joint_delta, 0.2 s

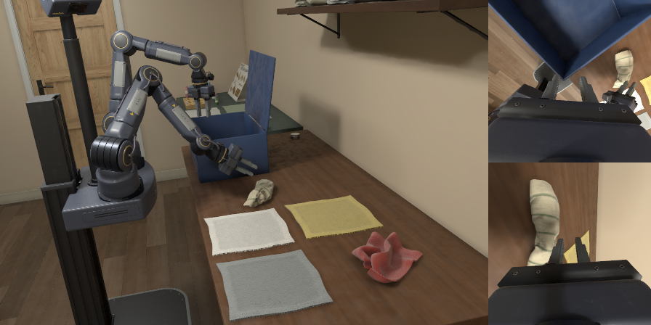R joints -64 73 -55 117 7 -27 -47, 554 -78 117, 82 -6 -56, 56 -6 83, 22. L joints -27 13 -16 99 -17 73 63, 416 191 302, 0 0 -100, 71 -70 0, 40. Torso joints 545. Base. Camera 247 -1635 711, 17 93 -33, 98 -20 -8

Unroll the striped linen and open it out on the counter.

R548408527458419632485503 B500500500
